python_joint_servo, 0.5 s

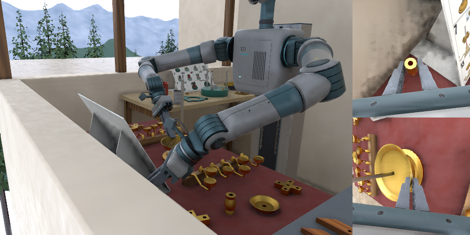R joints 71 48 -90 116 -95 47 -112, 529 -78 68, 5 61 -79, -7 -79 -62, 7. L joints 82 38 -105 61 -55 30 -43, 862 251 67, 50 -50 -71, -71 -71 0, 32. Torso joints 651. Base. Camera 1183 852 463, -57 -78 -26, -81 59 1
right.servo_j([1.241, 0.841, -1.572, 2.032, -1.654, 0.815, -1.947])
right.gripper.move(0.007)
left.servo_j([1.432, 0.658, -1.828, 1.066, -0.962, 0.526, -0.755])
left.gripper.move(0.032)
torso.move(0.651)
base.move(0.000, 0.000, 0.000)

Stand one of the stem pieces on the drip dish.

right.servo_j([1.217, 0.836, -1.571, 2.018, -1.665, 0.807, -1.960])
right.gripper.move(0.017)
left.servo_j([1.661, 0.807, -1.892, 1.378, -1.007, 0.626, -0.655])
left.gripper.move(0.000)
torso.move(0.652)
